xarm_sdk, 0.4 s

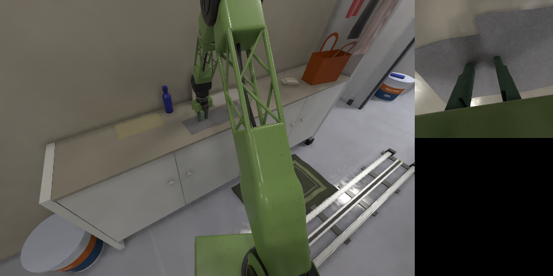R 806 177 2, 1 -2 -100, 47 -88 2, 36. Base. Camera 20 190 647, 70 -4 -72, -5 -100 0
arm.set_servo_cartesian([806.4, 176.7, 2.1, 178.8, -0.3, 28.3])
arm.set_gripper_position(292)
base.move(0.0, 0.0, 0.0)

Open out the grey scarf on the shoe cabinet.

arm.set_servo_cartesian([815.1, 161.0, -0.8, 178.6, 0.1, 28.3])
arm.set_gripper_position(585)
